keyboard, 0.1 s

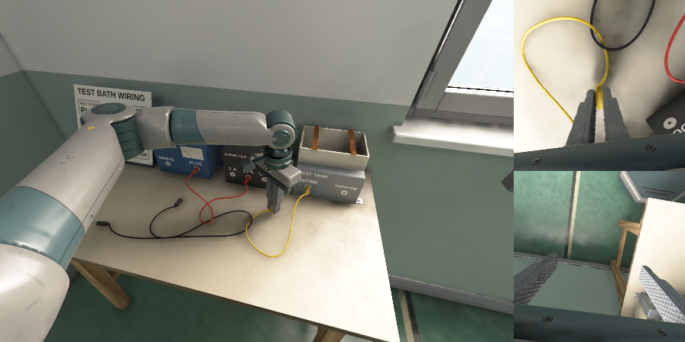R 464 248 248, 0 100 0, -97 0 23, 128. L 49 526 458, 0 100 0, -64 0 77, 11. Base. Head 14 40. Camera 1361, 0 65 76, 100 0 0

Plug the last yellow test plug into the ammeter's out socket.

L> a14 r2 w8 q9 x11
